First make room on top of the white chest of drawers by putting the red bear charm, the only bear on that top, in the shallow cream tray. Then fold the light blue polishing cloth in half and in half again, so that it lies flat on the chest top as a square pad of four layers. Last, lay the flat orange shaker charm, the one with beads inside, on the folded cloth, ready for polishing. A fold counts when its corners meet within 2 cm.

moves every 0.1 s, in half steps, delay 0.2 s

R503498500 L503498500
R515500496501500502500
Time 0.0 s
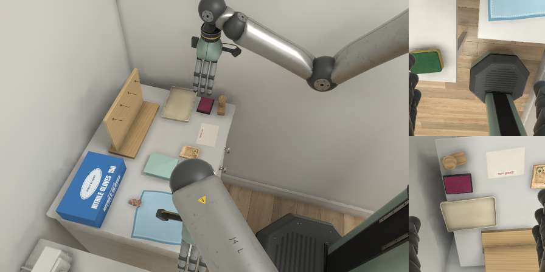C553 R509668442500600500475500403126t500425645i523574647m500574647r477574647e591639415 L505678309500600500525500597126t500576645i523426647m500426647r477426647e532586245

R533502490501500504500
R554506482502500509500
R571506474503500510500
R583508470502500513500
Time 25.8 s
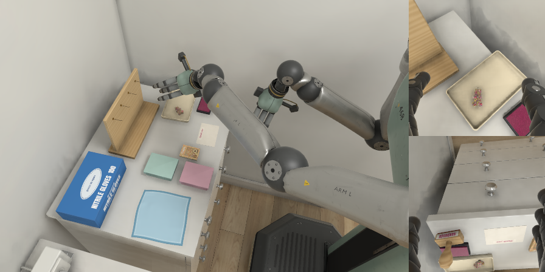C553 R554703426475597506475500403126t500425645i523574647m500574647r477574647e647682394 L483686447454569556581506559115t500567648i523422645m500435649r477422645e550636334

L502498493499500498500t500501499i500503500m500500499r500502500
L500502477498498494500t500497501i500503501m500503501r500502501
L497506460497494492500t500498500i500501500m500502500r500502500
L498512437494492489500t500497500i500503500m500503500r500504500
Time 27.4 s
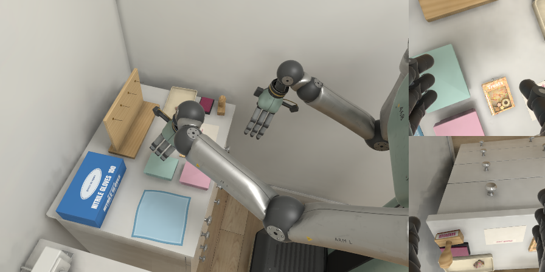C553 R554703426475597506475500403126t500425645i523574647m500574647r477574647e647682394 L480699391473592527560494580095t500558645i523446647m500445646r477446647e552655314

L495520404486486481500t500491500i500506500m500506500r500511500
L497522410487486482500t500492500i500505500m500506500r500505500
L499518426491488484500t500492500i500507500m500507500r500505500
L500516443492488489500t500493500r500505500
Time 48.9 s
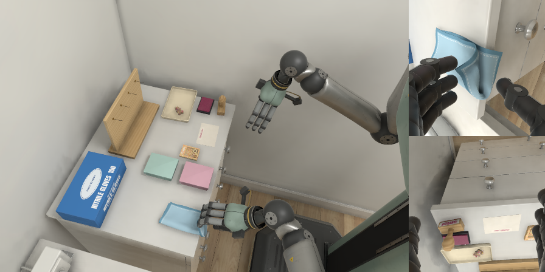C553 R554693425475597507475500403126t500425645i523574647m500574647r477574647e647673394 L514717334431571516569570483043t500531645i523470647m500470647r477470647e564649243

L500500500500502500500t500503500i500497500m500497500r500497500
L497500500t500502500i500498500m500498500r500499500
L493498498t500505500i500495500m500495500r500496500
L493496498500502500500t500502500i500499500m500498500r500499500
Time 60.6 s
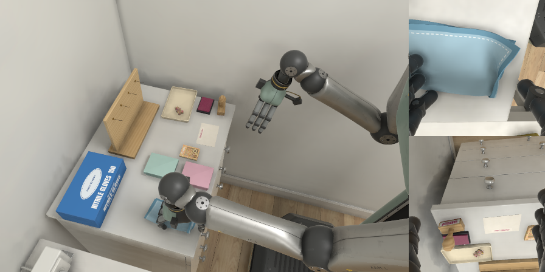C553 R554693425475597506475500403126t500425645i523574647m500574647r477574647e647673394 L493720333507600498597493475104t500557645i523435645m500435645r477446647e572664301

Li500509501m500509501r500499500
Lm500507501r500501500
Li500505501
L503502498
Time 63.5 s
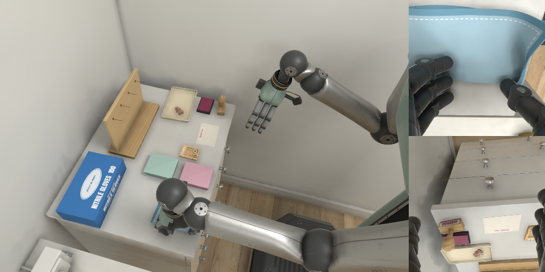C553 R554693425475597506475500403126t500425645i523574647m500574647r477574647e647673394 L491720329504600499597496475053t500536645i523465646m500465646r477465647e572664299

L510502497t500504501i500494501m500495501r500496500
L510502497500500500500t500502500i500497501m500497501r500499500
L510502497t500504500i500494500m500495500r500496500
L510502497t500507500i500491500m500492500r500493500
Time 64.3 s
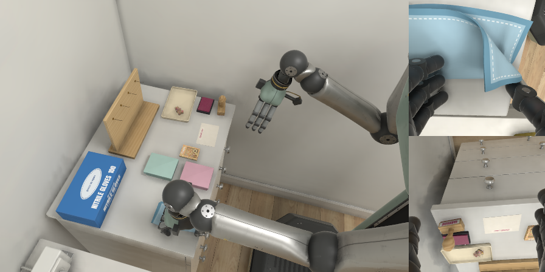C553 R554693425475597506475500403126t500425645i523574647m500574647r477574647e647673394 L493720329503600499597497475068t500542645i523456647m500456647r477459647e576666298

hold
Li500498500m500498500
Li500501500m500501501
Li500503501m500506501
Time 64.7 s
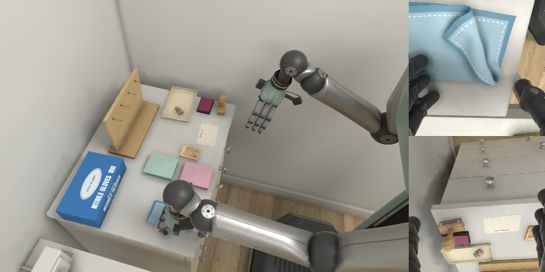C553 R554693425475597506475500403126t500425645i523574647m500574647r477574647e647673394 L494720329503600499597497475095t500553645i523440646m500440646r477448647e576666298

L502492499498500497500i500504501m500507501
L503476500496500491500t500502500i500501501m500503501
L500468503496502488500t500499500i500504501m500503501
L497470502498502487500i500506500m500504500r500501500
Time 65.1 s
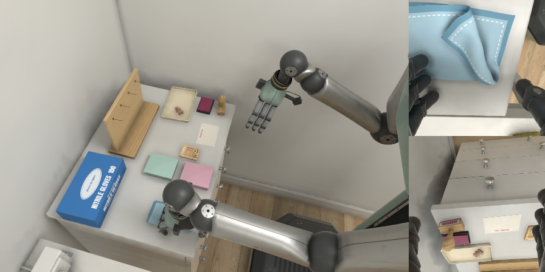C553 R554693425475597506475500403126t500425645i523574647m500574647r477574647e647673394 L494720329504600499597496475095t500554645i523440646m500441646r477448647e576666298

L494480502497500490500t500498500i500509500r500504500
L491486504t500497500i500505500m500504500r500505500
L491494504499500498500t500494500i500505500m500506500r500505500
L489496506500500497500t500491500i500505500r500505500
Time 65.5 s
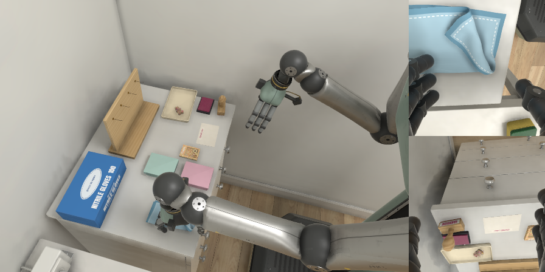C553 R554693425475597506475500403126t500425645i523574647m500574647r477574647e647673394 L493714329513599496596487474089t500554645i523447647m500447647r477449647e570663302

L488496504t500491500i500508500m500508500r500505500
L486496505499500498500t500492500i500510500m500509500r500505500
L488498504t500494500i500512500m500511500r500507500
L488496504t500494500i500505500m500510500r500505500
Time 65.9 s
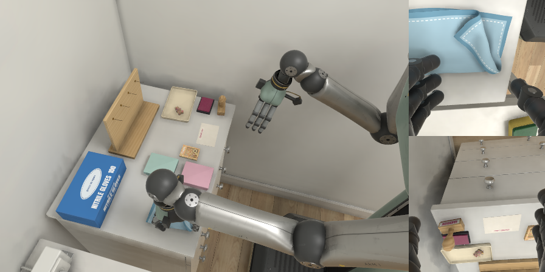C553 R554693425475597506475500403126t500425645i523574647m500574647r477574647e647673394 L490713330515599496595485474076t500547645i523453647m500453647r477454647e567660303

L489498506500500497500t500494500i500505500m500511500r500507500
L488498504t500492500i500505500m500505500r500508500
L488498504t500490500i500509500m500505500r500511500
L488498504500500500500t500489500i500511500m500505500r500511500
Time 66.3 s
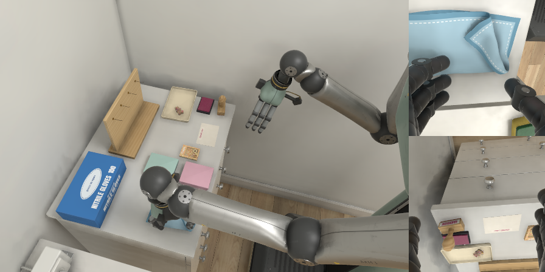C553 R554693425475597506475500403126t500425645i523574647m500574647r477574647e647673394 L487713332516599495595483475058t500540645i523462647m500465647r477461647e562658304

L486496505t500488500i500512500m500509500r500512500
L489498506499500498500t500494500i500505500m500505500r500505500
L494504502t500494500i500505500m500505500r500505500
L499512498501500502500t500498499i500501500m500501500r500501500
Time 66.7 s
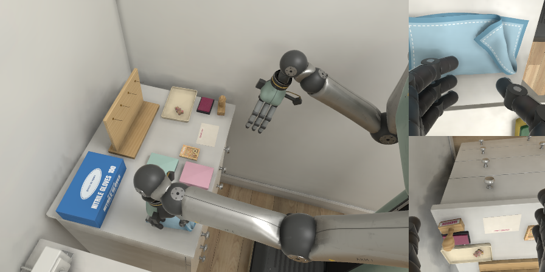C553 R554693425475597506475500403126t500425645i523574647m500574647r477574647e647673394 L484713333517598495595482475041t500530646i523473647m500471647r477473647e559655304

L502518499t500493498i500504499m500503499r500504499
L504520499501500504500t500498500i500502500m500502500r500502500
L503520498501500504500t500498500i500501500m500501500
L503518498501500504500t500494498i500503499m500504499r500503499
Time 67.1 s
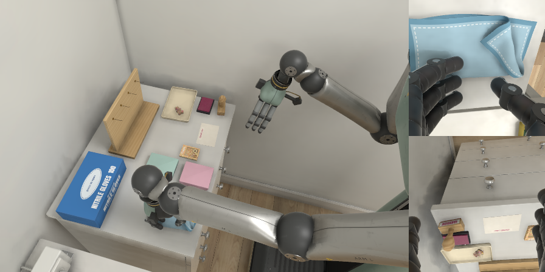C553 R554693425475597506475500403126t500425645i523574647m500574647r477574647e647673394 L483716333517598495595482474031t500524645i523477647m500475647r477477647e558654304

L503514498t500501500i500501500m500502500r500501500
Lt500501500r500499500
Li500499501r500499501
hold
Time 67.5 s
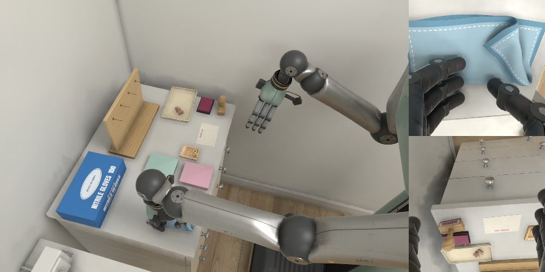C553 R554693425475597506475500403126t500425645i523574647m500574647r477574647e647673394 L483720333514599495595485474024t500520644i523479646m500478646r477480646e559656303

Lt500502501i500498501m500499501r500499500
L504500499501500502500t500504501i500495501m500496501r500497500
L508500501504498505500t500501501i500497501m500498501r500499500
L513502500503498508500t500504500i500493501m500494501r500497500
L512502499502500506500t500502500m500496501r500499500
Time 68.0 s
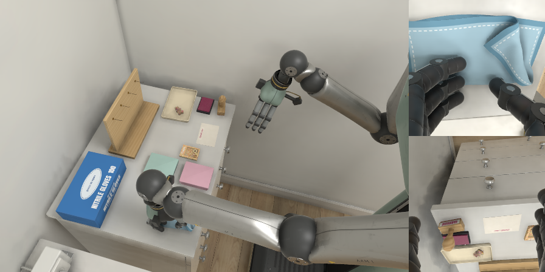C553 R554693425475597506475500403126t500425645i523574647m500574647r477574647e647673394 L483720333514599496596486474027t500523645i523479646m500479646r477478647e560656303

L510502497t500503500i500493500m500494500r500497500
L509504498501500502500r500498500
L510504500t500503500i500494500m500495500r500497500
L512502499500500503500i500496500
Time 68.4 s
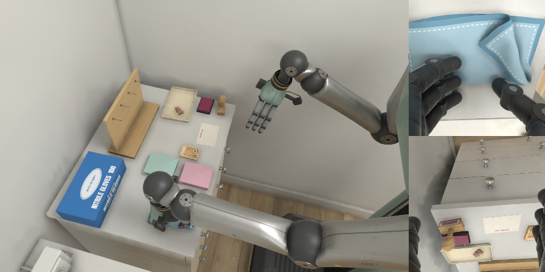C553 R554693425475597506475500403126t500425645i523574647m500574647r477574647e647673394 L485720333509600498596490475034t500526645i523474647m500475647r477476647e564659302

L510502497t500504500i500494500m500495500r500497500
L510504497t500502500i500496500r500498500
L510504497500500500500t500504500i500495500m500495500r500496500
L510502497t500502500i500497500m500497500r500498500
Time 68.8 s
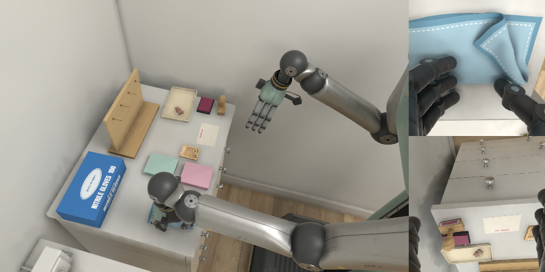C553 R554693425475597506475500403126t500425645i523574647m500574647r477574647e647673394 L487720333507600498596493475042t500529645i523469647m500469647r477473647e566661301

L512502496500500500500t500504500i500496500m500496500r500496500
L510502497t500507500i500494500m500493500r500493500
L509502498500500500500t500510500i500490500m500490500r500490500
Lt500511500i500487500m500487500r500489500
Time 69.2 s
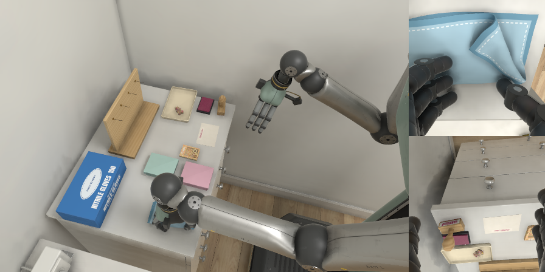C553 R554693425475597506475500403126t500425645i523574647m500574647r477574647e647673394 L488720333506600499597494475049t500532645i523464646m500465646r477470647e569662301

Li500488500m500488500
Li500491500m500491500
hold
Li500498500m500497500
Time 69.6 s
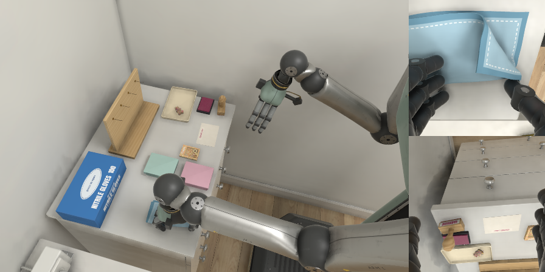C553 R554693425475597506475500403126t500425645i523574647m500574647r477574647e647673394 L489720332506600499597494475070t500542645i523454646m500454646r477459647e570663300

Li500496500m500496501
Lt500497500i500502501m500502501r500502500
Lt500493500i500505501m500505501r500503500
Lt500489498i500508500m500508500r500505499
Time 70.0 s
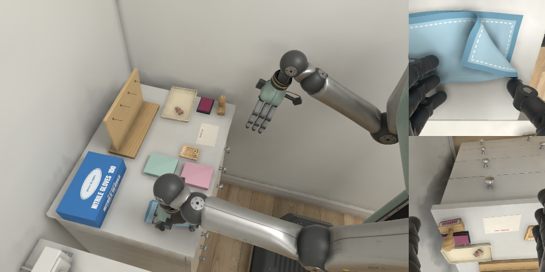C553 R554693425475597506475500403126t500425645i523574647m500574647r477574647e647673394 L489720333505600499597495475076t500544645i523451646m500450646r477457647e570663300

Li500507500r500505499
Lt500494499i500506500m500507500r500505500
Li500505500m500506500r500504500
hold
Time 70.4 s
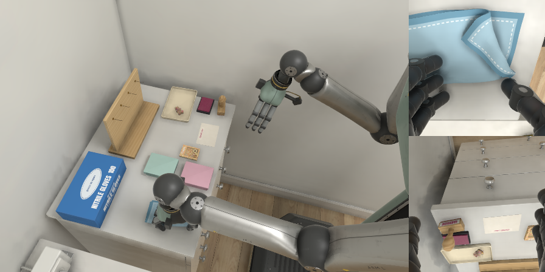C553 R554693425475597506475500403126t500425645i523574647m500574647r477574647e647673394 L489720333505600499597495475062t500536644i523455646m500455646r477462646e570663300

Li500504500r500502500
Lr500502500
hold
hold
L502488499497502492500t500501500
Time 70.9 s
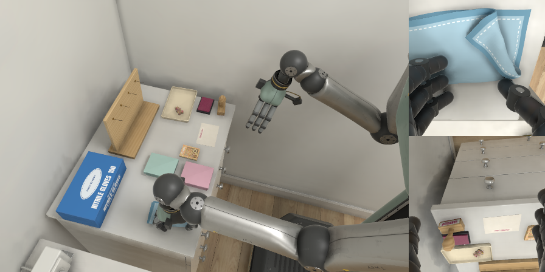C553 R554693425475597506475500403126t500425645i523574647m500574647r477574647e647673394 L489720333505600499597494475055t500533644i523460646m500460646r477466646e570663300

L500474500495504486500t500502500i500502500m500502500r500499500
L497470502496504485500t500507501i500499500m500499500r500495500
L496472505498506487500t500505501i500502500m500502500r500497500
L498482507497506492500t500505500i500501500m500501500r500497500
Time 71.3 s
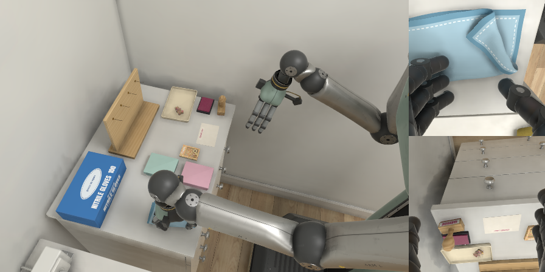C553 R554693425475597506475500403126t500425645i523574647m500574647r477574647e647673394 L489717333512599497596488473055t500534644i523461646m500461646r477466646e567661302

L497490510498506497500t500498500r500502500
L497494512499508498500i500504500m500504500r500503500
L495498514500508497500t500495500i500502500m500502500r500502500
L492498513500508497500t500499500i500501500
